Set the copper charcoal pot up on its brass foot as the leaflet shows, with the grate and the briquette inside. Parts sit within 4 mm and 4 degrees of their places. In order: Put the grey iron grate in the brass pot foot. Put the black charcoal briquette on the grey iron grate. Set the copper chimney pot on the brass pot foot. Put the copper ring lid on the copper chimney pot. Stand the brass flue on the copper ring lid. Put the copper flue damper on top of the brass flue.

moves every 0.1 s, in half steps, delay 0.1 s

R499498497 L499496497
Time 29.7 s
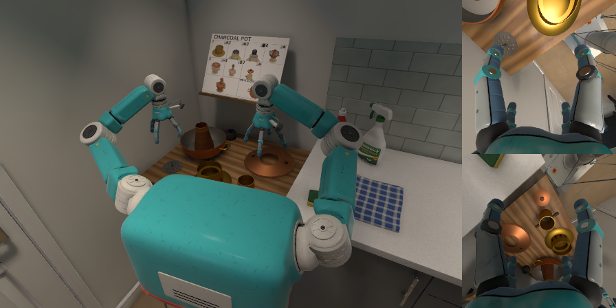C535 R521634458501600500406501534126t500427623i572500623m500572623r428500623e574612422 L419643501500600500594500467126t500573623i573500623m500427623r427500623e369621459

R499496497
R499494497e498498499 Le501498498
Re497498496 Le503500499
Re495500496 L499494497e504502497
Re494502495 Le506500496
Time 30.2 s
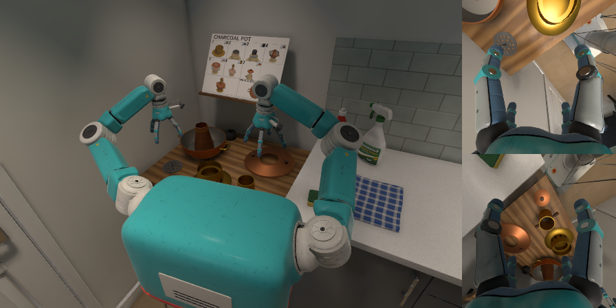C535 R521634458501600499406501534126t500427623i572500623m500572623r428500623e574612421 L419643501500600500594500467126t500573623i573500623m500427623r427500623e370621459

Re493502492 Le506500496
Re493500492 Le506502496
Re493502492 Le506502496
Re495502493 L500496500e506502496
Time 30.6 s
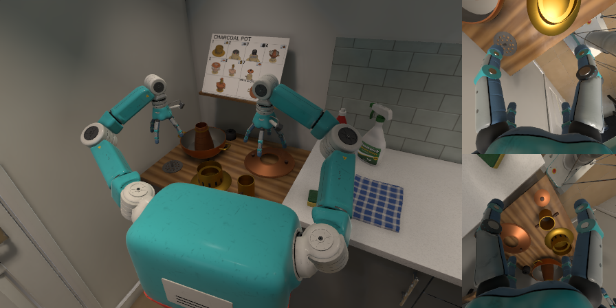C535 R521634458501600499406501534126t500427623i572500623m500572623r428500623e573613420 L419643501500600500594500467126t500573623i573500623m500427623r427500623e371622458

R501498498e495502493 L500498500e506502496
Re495502496 Le504502497
hold
hold
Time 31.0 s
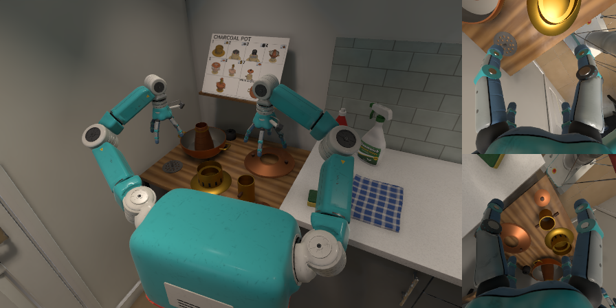C535 R521634458501600499406501534126t500427623i572500623m500572623r428500623e571613419 L419643501500600500594500467126t500573623i573500623m500427623r427500623e372622457

hold
hold
L497522512t500495500i495500500m500505500r505500500e495500496
L492548525500498500500t500488500i488500500m500512500r512500500e493508497
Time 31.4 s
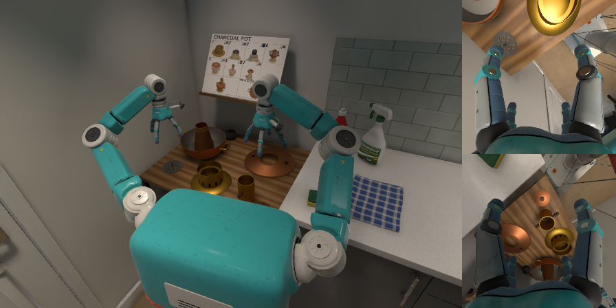C535 R521634458501600499406501534126t500427623i572500623m500572623r428500623e571613419 L419644501500600500594500467126t500573623i573500623m500427623r427500623e372622457

L485568537500496500500t500488500i488500500m500512500r512500500e491518500
L478578547500496500500t500490500i489500500m500511500r511500500
L476582551501496498500t500494500i489500500m500511500r511500500
L476582551503496499500t500495500i489500500m500511500r511500500
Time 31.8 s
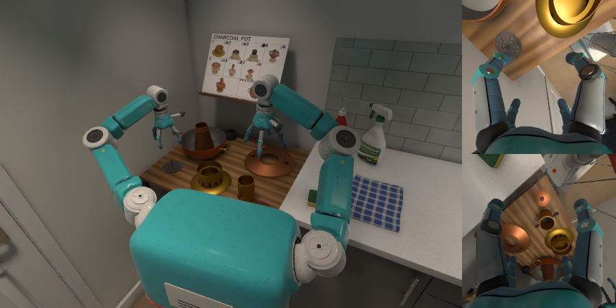C535 R521634458501600499406501534126t500427623i572500623m500572623r428500623e571613419 L416660510500600499595500469103t500558623i558500623m500442623r442500623e371625457

L475580552502494501500t500495500i489500500m500511500r511500500
L477580553502494501500t500494500i489500500m500511500r511500500
L478580556503494499500t500493500i489500500m500511500r511500500
L476578559t500492500i488500500m500512500r512500500
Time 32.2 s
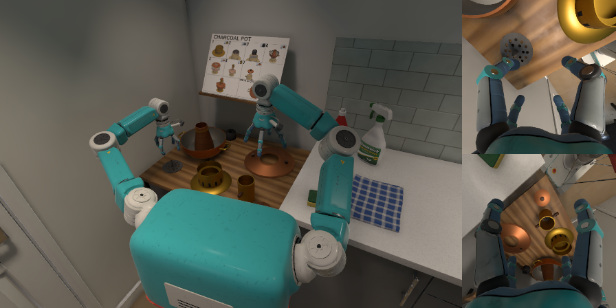C535 R521634458501600499406501534126t500427623i572500623m500572623r428500623e571613419 L411678522500600500596500473083t500552624i545500624m500455624r455500624e372632461

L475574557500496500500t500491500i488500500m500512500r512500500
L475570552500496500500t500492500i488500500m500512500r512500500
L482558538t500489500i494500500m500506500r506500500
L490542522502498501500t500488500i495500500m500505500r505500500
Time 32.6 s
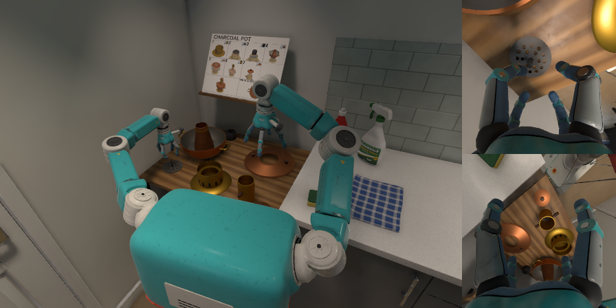C535 R521634458501600499406501534126t500427623i572500623m500572623r428500623e571613419 L406694534501600500597499476059t500541624i532500624m500468624r468500624e378641466

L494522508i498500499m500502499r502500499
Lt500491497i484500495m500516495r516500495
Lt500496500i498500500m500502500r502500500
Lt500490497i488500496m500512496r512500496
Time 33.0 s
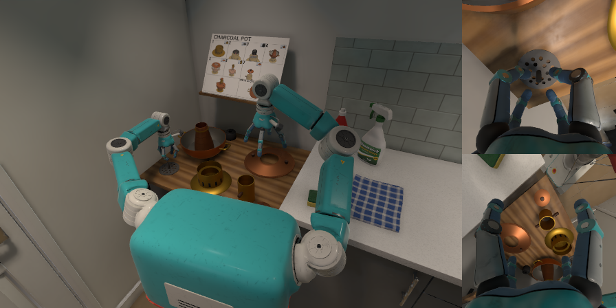C535 R521634458501600499406501534126t500427623i572500623m500572623r428500623e571613419 L405699536500600500597500476038t500529622i523500621m500477621r477500621e380644468

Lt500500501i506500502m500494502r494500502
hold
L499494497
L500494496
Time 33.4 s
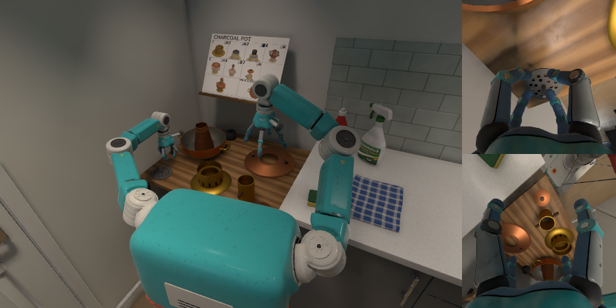C535 R521634458501600499406501534126t500427623i572500623m500572623r428500623e571613419 L405699536500600500597500476039t500527623i525500623m500475623r475500623e380644468

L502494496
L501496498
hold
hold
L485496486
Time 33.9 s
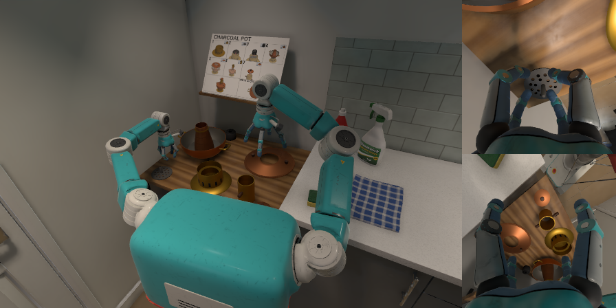C535 R521634458501600499406501534126t500427623i572500623m500572623r428500623e571613419 L405698536500600500597500476042t500528623i527500623m500473623r473500623e379643468

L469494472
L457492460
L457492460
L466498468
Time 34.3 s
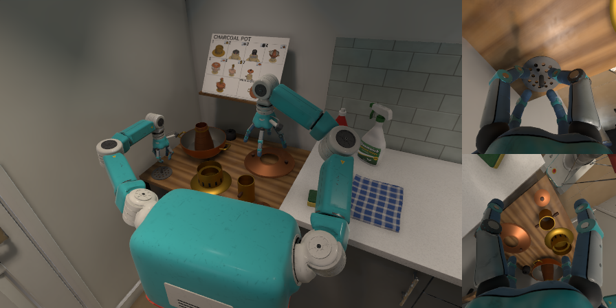C535 R521634458501600499406501534126t500427623i572500623m500572623r428500623e571613419 L398698530500600501597500477042t500528623i527500623m500473623r473500623e373642463

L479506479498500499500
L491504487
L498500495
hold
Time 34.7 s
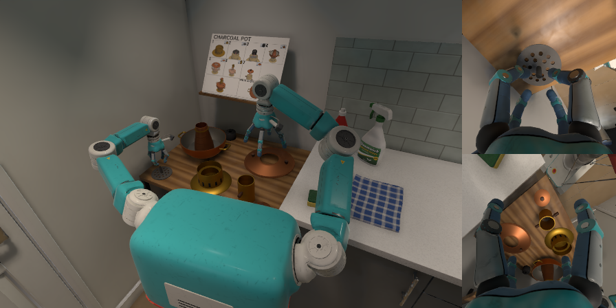C535 R521634458501600499406501534126t500427623i572500623m500572623r428500623e571613419 L394699526500600500597500477042t500528623i527500623m500473623r473500623e367641459

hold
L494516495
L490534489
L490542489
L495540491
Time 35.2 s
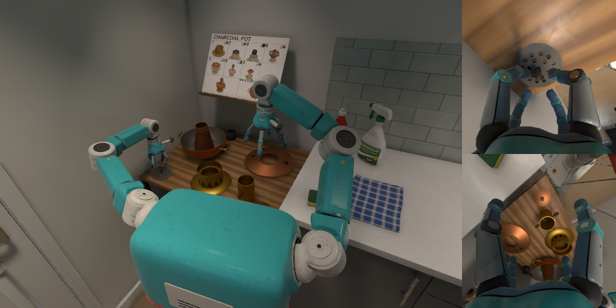C535 R521634458501600499406501534126t500427623i572500623m500572623r428500623e571613419 L394703525500600500597500477042t500528623i527500623m500473623r473500623e366642458

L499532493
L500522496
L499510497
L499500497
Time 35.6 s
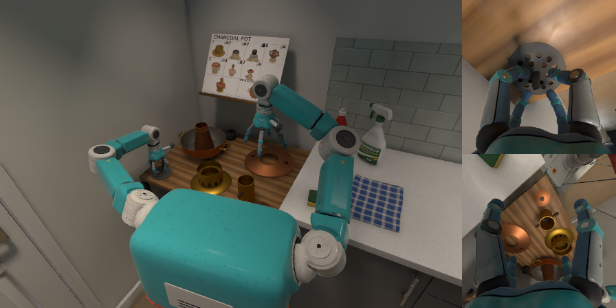C535 R521634458501600499406501534126t500427623i572500623m500572623r428500623e571613419 L393711524500600500597500476042t500528623i527500623m500473623r473500623e365645458

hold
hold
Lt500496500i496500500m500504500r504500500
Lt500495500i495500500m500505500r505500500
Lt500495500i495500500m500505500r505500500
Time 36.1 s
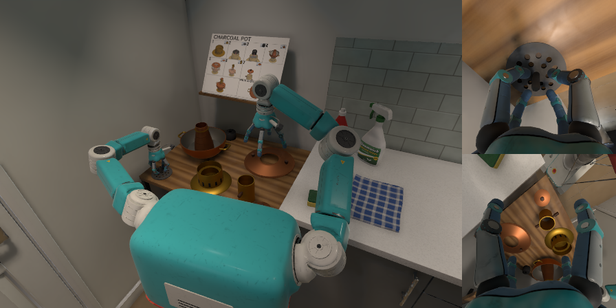C535 R521634458501600499406501534126t500427623i572500623m500572623r428500623e571613419 L393711524500600500597500477038t500526623i526500623m500474623r474500623e365645458

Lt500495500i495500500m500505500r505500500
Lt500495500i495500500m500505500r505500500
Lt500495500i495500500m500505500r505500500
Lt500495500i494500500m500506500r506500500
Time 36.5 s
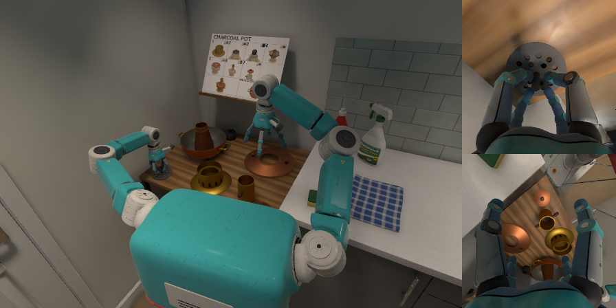C535 R521634458501600499406501534126t500427623i572500623m500572623r428500623e571613419 L393711524500600500597500477026t500520623i520500623m500480623r480500623e365645458

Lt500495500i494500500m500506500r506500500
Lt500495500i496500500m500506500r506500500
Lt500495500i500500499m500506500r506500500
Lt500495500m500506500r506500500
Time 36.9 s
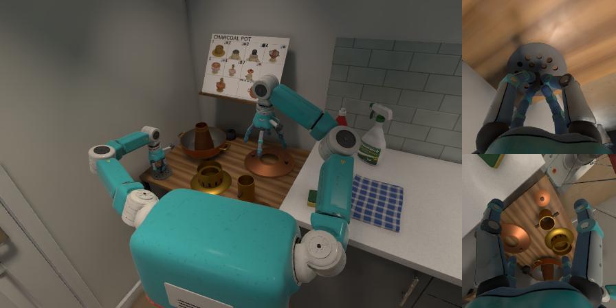C535 R521634458501600499406501534126t500427623i572500623m500572623r428500623e571613419 L393711524500600500597500477014t500513623i517500624m500486624r486500624e365645458

Lt500495500i500500499m500506499r506500499
Lt500495500m500502499r506500499
Lt500500499m500501499r506500500
Lr505500500
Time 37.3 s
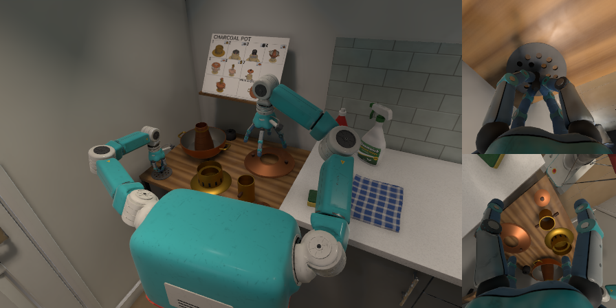C535 R521634458501600499406501534126t500427623i572500623m500572623r428500623e571613419 L393711524500600500597500477008t500509624i518500623m500488624r492500623e365645458

Lt500485491i481500490m500522487r518500487
Lt500473481i465500474m500537469r533500468
Lt500467470i457500457m500543452r539500450
Lt500472477i461500466m500538463r535500463
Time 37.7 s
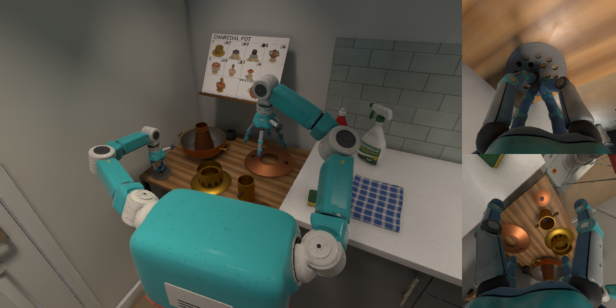C535 R521634458501600499406501534126t500427623i572500623m500572623r428500623e571613419 L393712524500600500597500476002t500507622i516500622m500492623r496500622e365645458

Lt500476483i466500474m500533472r529500473
hold
L501492498
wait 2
L498492499
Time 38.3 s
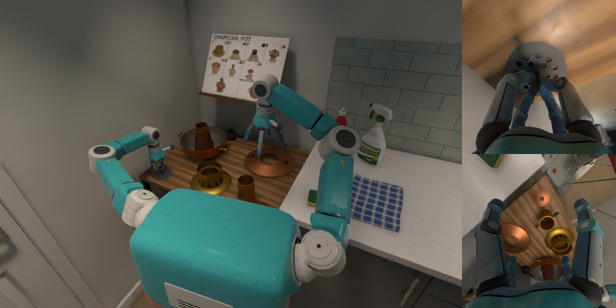C535 R521634458501600499406501534126t500427623i572500623m500572623r428500623e571613419 L393712524500600500597500477002t500507622i516500622m500492623r496500622e365645458

hold
hold
L508472497
L519450493
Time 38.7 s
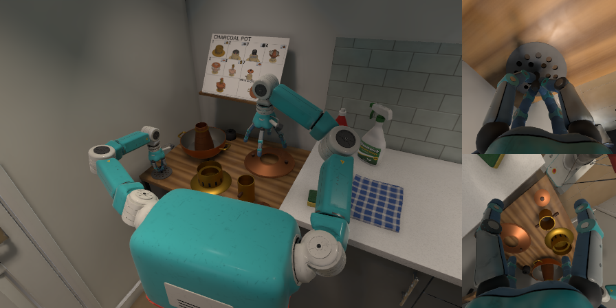C535 R521634458501600499406501534126t500427623i572500623m500572623r428500623e571613419 L393711524500600500597500477002t500507623i516500623m500492623r496500622e365645458

L540438486t500474479i463500470m500535468r530500471
L561434478500502500500t500472476i461500465m500537463r533500466
L579432473t500470472i458500459m500540457r535500460
L590434470500502500500t500469471i457500457m500540455r537500455
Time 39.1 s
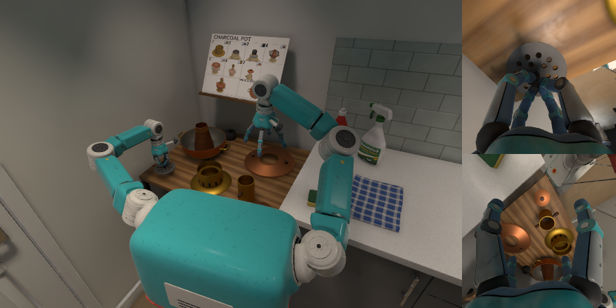C535 R521634458501600499406501534126t500427623i572500623m500572623r428500623e571613419 L401700522500600500597500476001t500507622i516500622m500492623r496500622e366641458

L592436469
L594440470500502500500e537478524
L596448470500502500500
L600456468500502500500
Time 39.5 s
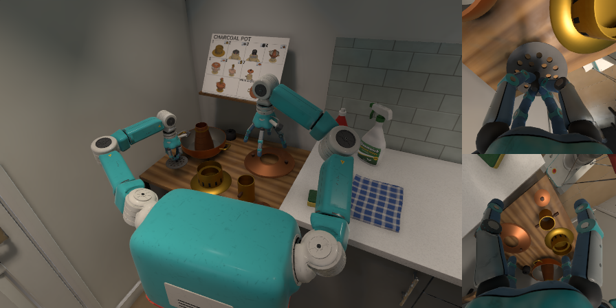C535 R521634458501600499406501534126t500427623i572500623m500572623r428500623e571613419 L421687516500600500597500475001t500506622i516500622m500492622r497500621e372637462

L601468464500502500500
L603480461500502500500
L602492462
L596500466501502498500
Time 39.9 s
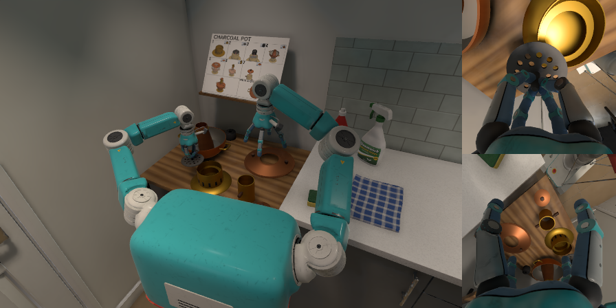C535 R521634458501600499406501534126t500427623i572500623m500572623r428500623e571613419 L443681508500600500596500473001t500506622i516500622m500492622r497500621e383635468

L575510474
L550516479
L523512489
L506502496
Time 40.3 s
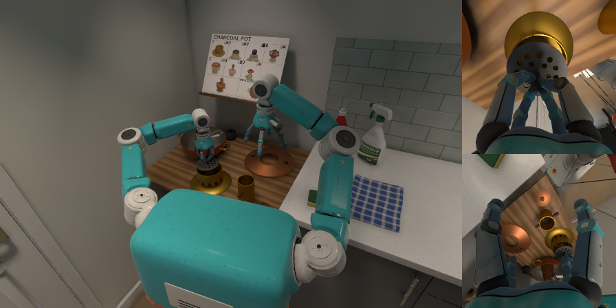C535 R521634458501600499406501534126t500427623i572500623m500572623r428500623e571613419 L459684503500600500596500472001t500506622i516500622m500492622r497500621e393637473

Lt501469471i457500456m501540455
Lt501469471m501540455
Lt501469471m501540455
Lt501469471m502540455
L499496497t501469471m502540455
L499498497t501469471m502540455e503492499
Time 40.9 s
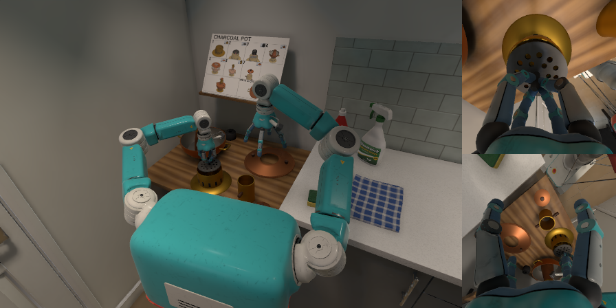C535 R521634458501600499406501534126t500427623i572500623m500572623r428500623e571613419 L460685503500600500596500472001t500506622i516500622m500492622r497500621e393637473

Lt501469471m502540455
Lt501469471m502540455
Lt501469471m502540455
Lt501469471m502540455
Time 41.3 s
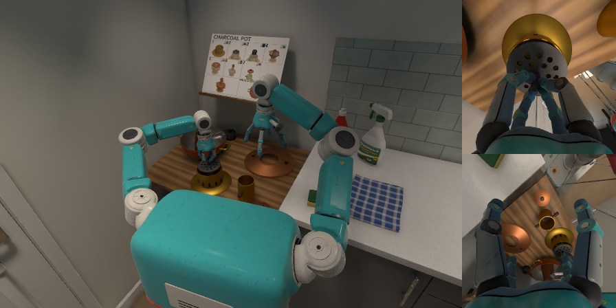C535 R521634458501600499406501534126t500427623i572500623m500572623r428500623e571614418 L460685502500600500596500472001t500506622i516500622m500492622r497500621e393636473

L499502497502500501500t501469471m502540455
L499514497505500504500t501469471m502540455
L497524496506500505500t501469471m502540455
L500528496t501469471m502540455
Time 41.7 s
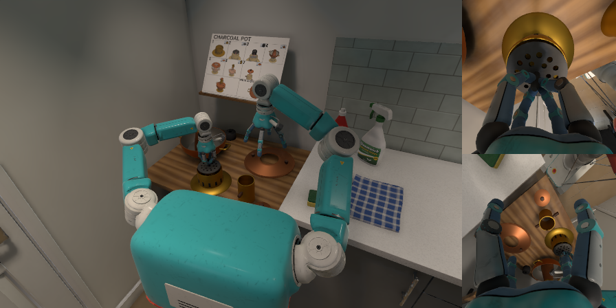C535 R521634458501600499406501534126t500427623i572500623m500572623r428500623e571614419 L460688502498600502596502473001t500506622i516500622m500492622r497500621e394637473

L499526497t501469471m502540455
L499524497t501469471m502540456
L499520497t501469471m502540456
L498514499t501470471m502540456
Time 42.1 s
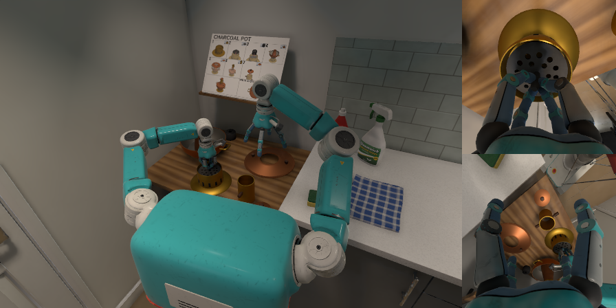C535 R521634458501600499406501534126t500427623i572500623m500572623r428500623e571614419 L460695502498600503596503472001t500506622i516500622m500492622r497500621e393640473

L500506500t501470471m502540456
L501500498t501470472m502540456
Lt501470472m502540456
Lt501470472m502540456
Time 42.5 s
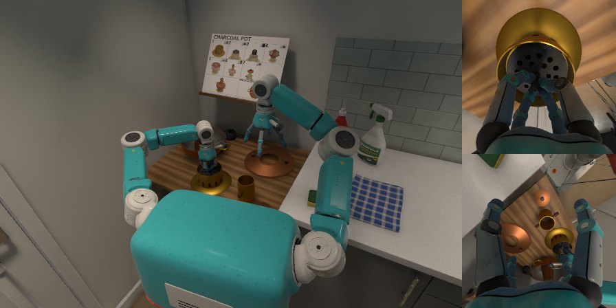C535 R521634458501600499406501534126t500427623i572500623m500572623r428500623e571614419 L460697502498600503596503472000t500506622i516500622m500492622r497500621e393641474

Lt502470472m502540456
L499496497t501483488i473500482m502525482r523500481
Lt500501500i499500500m500501500r501500500
L498494499t500501500i501500500m500499500r499500500
L498492499t500502500i502500500m500498500r498500500
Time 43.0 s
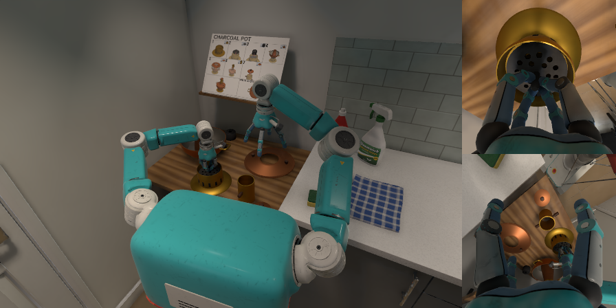C535 R521634458501600499406501534126t500427623i572500623m500572623r428500623e571614419 L460697502498600503596503472004t500509623i518500623m500491624r495500622e393641474

L498488499t500502499i502500499m500498499r497500499
L499478497t500507500i507500500m500492499r489500500
L500468496t500516501i516500500m500483500r480500501
L500462496t500516501i514500500m500484500r481500501
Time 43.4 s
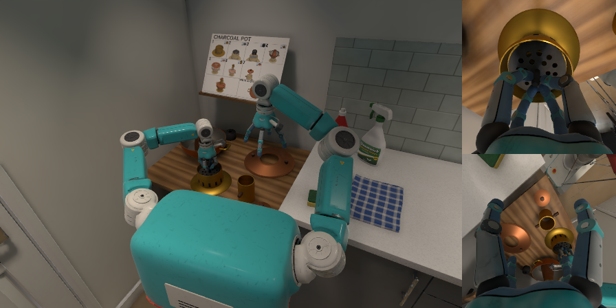C535 R521634458501600499406501534126t500427623i572500623m500572623r428500623e571614419 L460694502498600503596503472015t500514622i523500623m500486623r489500622e393640473

L501470498i507500500r486500501
L501484498t500505500i499500500
Li496500500
hold
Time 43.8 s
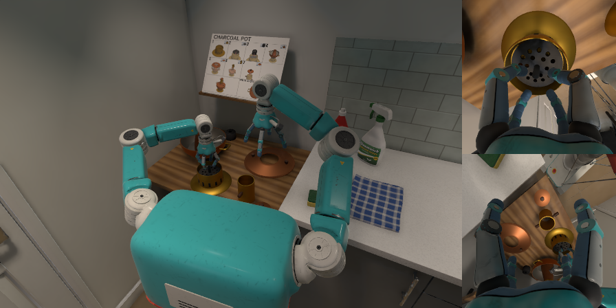C535 R521634458501600499406501534126t500427623i572500623m500572623r428500623e571614419 L460689502498600503596503472042t500528623i532500623m500472623r473500623e393638473

hold
L499468493
L499436488
L501414483
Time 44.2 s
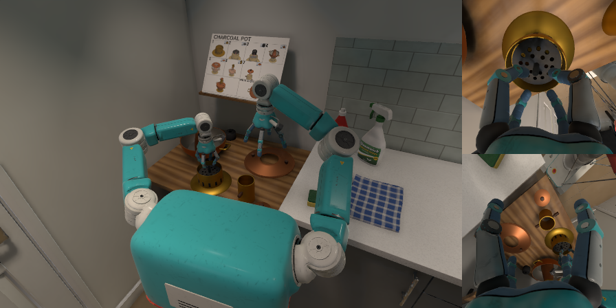C535 R521634458501600499406501534126t500427623i572500623m500572623r428500623e571614419 L460685501498600503596503472043t500528623i529500623m500472623r472500623e393637473

L501412480498502499500
L500420482
L500440487
L500466491
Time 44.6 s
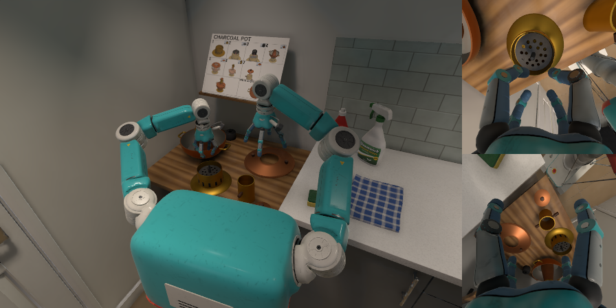C535 R521634458501600499406501534126t500427623i572500623m500572623r428500623e571614419 L460668498498600503596502471043t500528623i529500623m500472623r472500623e394629471

L500486496
hold
hold
B499500500
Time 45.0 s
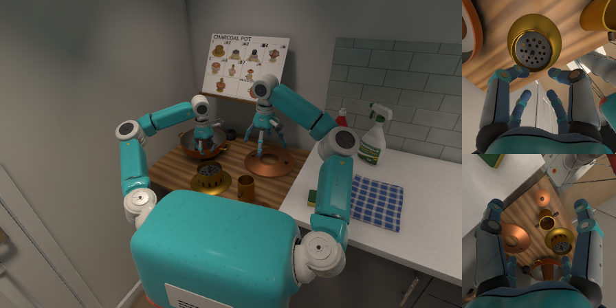C535 R521634458501600499406501534126t500427623i572500623m500572623r428500623e571614419 L460665497498600502596502472043t500528623i529500623m500472623r472500623e395628471

B490500500
B476500500
B463500500
B458500500
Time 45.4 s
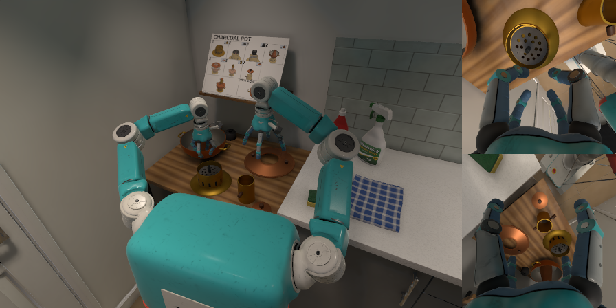C535 R518634452501600499406501534126t500427623i572500623m500572623r428500623e569614414 L458666491498600502596503472043t500528623i529500623m500472623r472500623e393628466

B461500500
B473500500
hold
B496500497
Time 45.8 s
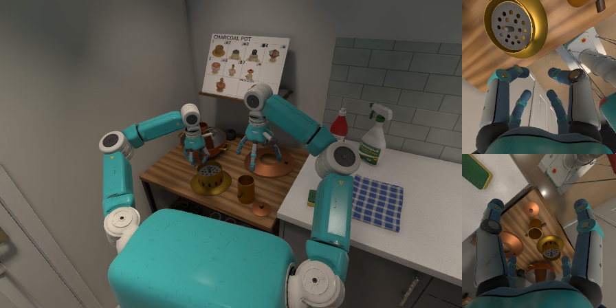C535 R513634438501600500406501534126t500427623i572500623m500572623r428500623e564614400 L453665477498600503596502472043t500528623i529500623m500472623r472500623e388628452

B498500491
B500500483
B501499477
B500499471
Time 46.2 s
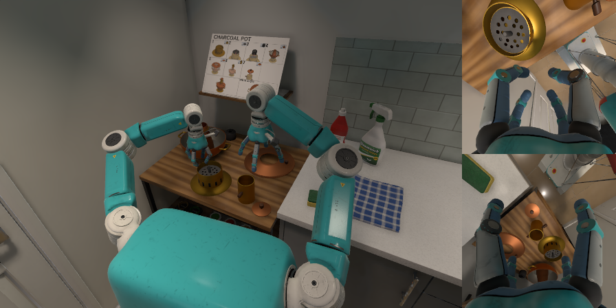C535 R516634437501600500407501537126t500427623i572500623m500572623r428500623e565614397 L456665478498600503595502469043t500528623i529500623m500472623r472500623e389628453

L502498501 B500498466
B501497461
L501498498 B501495457
R502498501 B500494453
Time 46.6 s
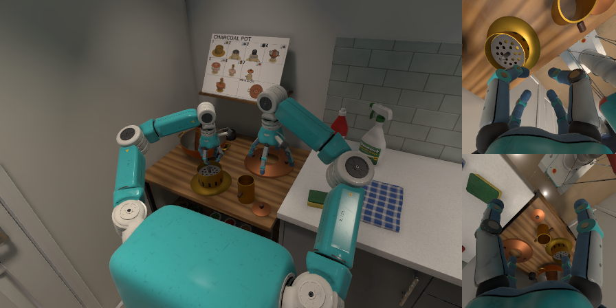C535 R524634432501600500411501546126t500427623i572500623m500572623r428500623e568614388 L470665479499600503591502459043t500528623i529500623m500472623r472500623e400628461

B500492448
L501496498 B500490443
B500488440
R501498498 B500486436
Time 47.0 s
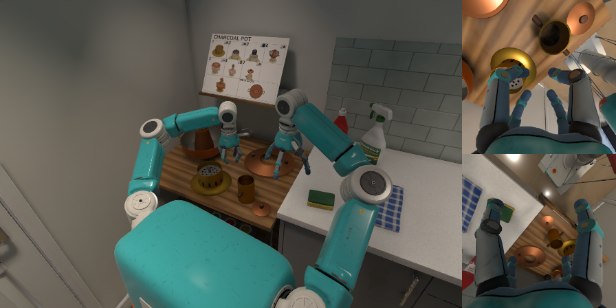C535 R537634424500600499420501560126t500427623i572500623m500572623r428500623e573614373 L491665479499600503583502444043t500528623i529500623m500472623r472500623e418628472

B500484433
B501481430
B501479425
B502476423
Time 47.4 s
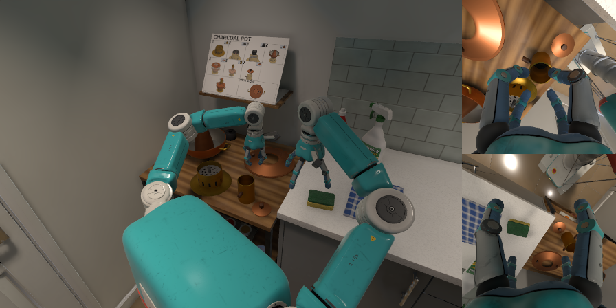C535 R550634409500600499435501576126t500427623i572500623m500572623r428500623e575614353 L517665473500600503570502428043t500528623i529500623m500472623r472500623e443628482

R499496497 L499496497 B503474420
B504471420
B505468424
B506465428
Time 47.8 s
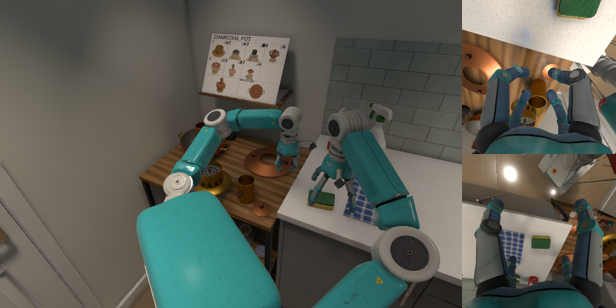C535 R563634388500600499457501590126t500427623i572500623m500572623r428500623e572614328 L548665458500600503548502412043t500528623i529500623m500472623r472500623e477628486

B505462436
B504459437
B504456435
B504453436
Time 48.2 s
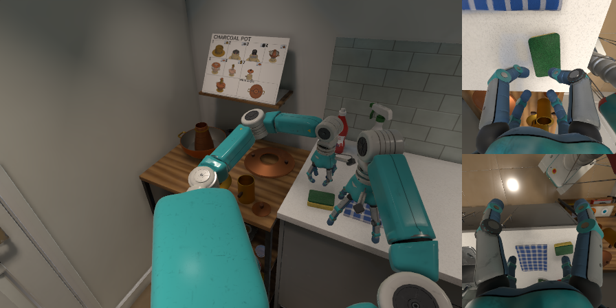C535 R571634366500600499481501598126t500427623i572500623m500572623r428500623e564614305 L574665438501600503524502403043t500528623i529500623m500472623r472500623e514628482

B504451438
B503448441
B503444444
B502442446
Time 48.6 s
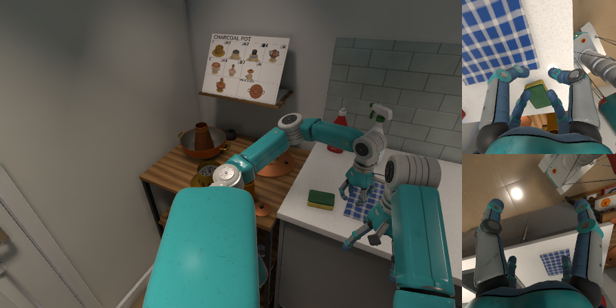C535 R574634344500600499506501600126t500427623i572500623m500572623r428500623e552614286 L595665413502600502500502400043t500528623i529500623m500472623r472500623e548628470

B502439449
B502436452
B501433456
B500431459
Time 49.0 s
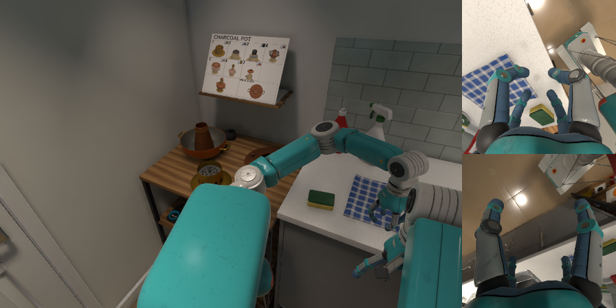C535 R573634324500600499527501596126t500427623i572500623m500572623r428500623e539614272 L608665387502600502478503402043t500528623i529500623m500472623r472500623e575628453

L497496501 B500429464
B500426469
B500424473
B499422477
